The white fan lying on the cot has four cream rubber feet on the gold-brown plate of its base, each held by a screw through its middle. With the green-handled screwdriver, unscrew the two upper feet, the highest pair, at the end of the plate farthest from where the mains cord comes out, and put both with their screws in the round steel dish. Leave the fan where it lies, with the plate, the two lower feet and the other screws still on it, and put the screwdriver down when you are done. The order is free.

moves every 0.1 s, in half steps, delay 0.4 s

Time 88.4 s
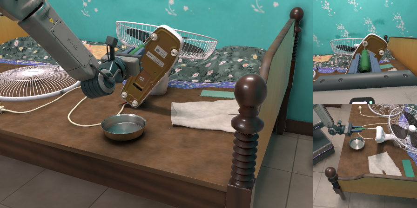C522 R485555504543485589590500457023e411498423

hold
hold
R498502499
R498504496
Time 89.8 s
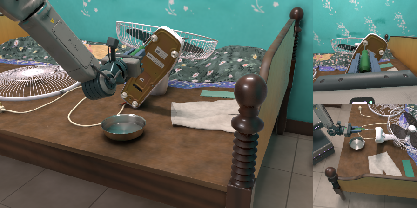C522 R485556503541486590591500458023e411498422

R498500496547482608500
R500500500548484606500
R500502500548484606500
R500502500548484609500
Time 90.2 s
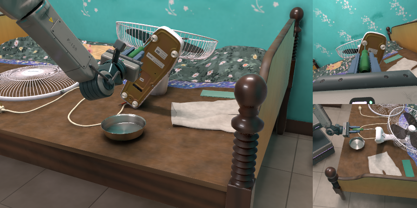C522 R485555500542487590585539466023e412497418

R498500499548484609500
R498500499549484607500
R498500499548484606500
R500502500549484607500
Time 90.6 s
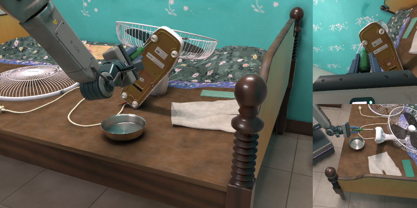C522 R485556500541487590535594498023e417496412

R499498502549482607500
R499500502549482607500
R498498499548484606500
R498500499548484606500
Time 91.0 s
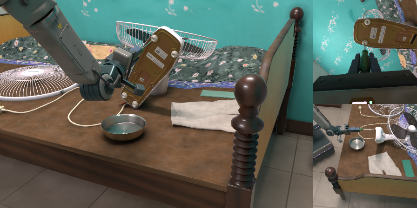C522 R484556500541486590462587531023e422497406

R498498499549484607500
R500498500549482607500
R499498502549482607500
R500498500549484607500
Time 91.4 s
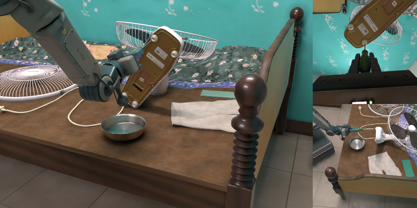C522 R484556500542486590413524544023e428499399

R498498499549484607500
R500498497548484606500
R501498498549482604500e548550441
R500498500551482606500
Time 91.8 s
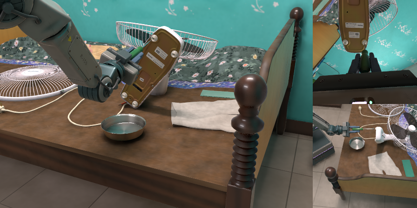C522 R483556500542486590422444528023e434503391

R501498498551484606500
R498498499549484607500
R501500498549484607500
R501500498551484606500
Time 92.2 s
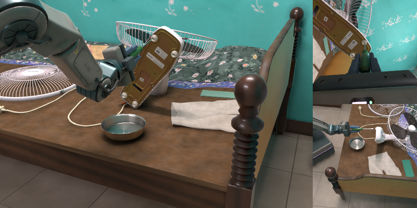C522 R483556500543487589482402494023e441510381

R501500498547484600500
R502498501537486579500
R503498503525492551500
R502500504513496526500
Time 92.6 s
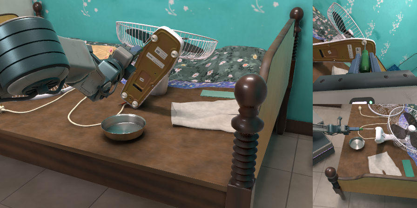C522 R483556500543488590554424464023e451525370

hold
R501500498502500501500
hold
R500500500
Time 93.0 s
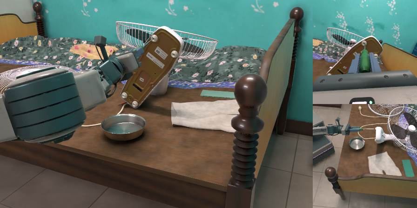C522 R483556501542488590584469456023e457541363

R499502504
R498504509
R500504510
R501502508
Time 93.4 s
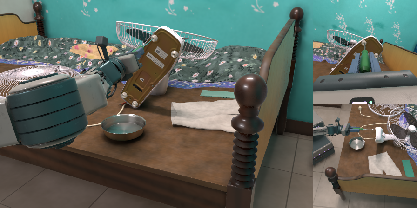C522 R483556501542488590585471456023e458543363

R502500510
R502498510
R504498511500500497500
R504498508496502492500
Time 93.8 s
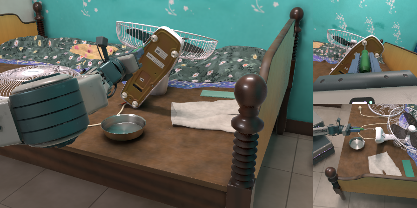C522 R483556502542488590585471456023e458544364

R502498507491504480500
R498498506482506462500
R498498506469508436500
R495498506457512411500
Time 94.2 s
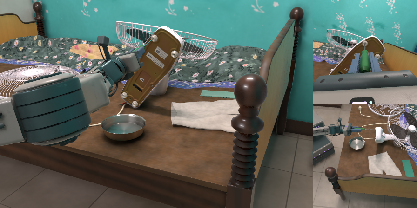C522 R484556504542487590585470456023e458544366

R495498506448516393500
R495498506446516386500
R495498506446514386500
R498500506446514386500
